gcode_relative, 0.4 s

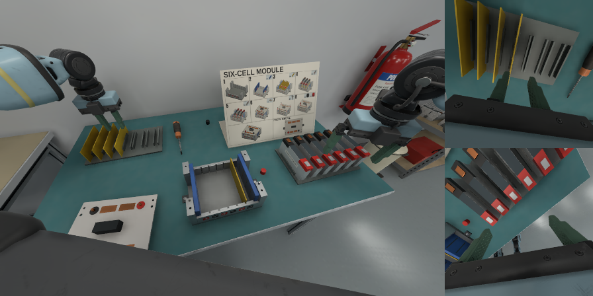R 501 -296 163, -1 0 -100, -12 -99 0, 110. L 549 474 123, -1 -1 -100, 40 -92 0, 36. Base. Head 9 48. Camera 186 13 475, 66 11 -74, 16 -99 0

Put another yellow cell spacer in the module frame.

T2 G91 G1 X5.5 Y20.3 Z-13.7
